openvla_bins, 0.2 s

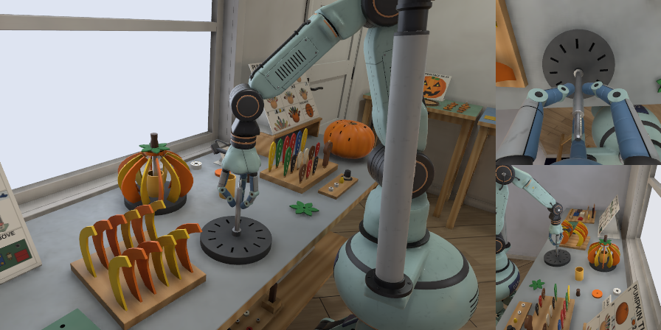R -23 90 895, -7 92 39, 94 -7 34, 15, tips 0 -15 147, 14 7 146, -13 8 147. Base. Camera 564, 8 -91 -40

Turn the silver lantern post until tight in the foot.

128 128 128 128 128 128 49 128 126 128 130 129 128 127 129 128 128 128 128
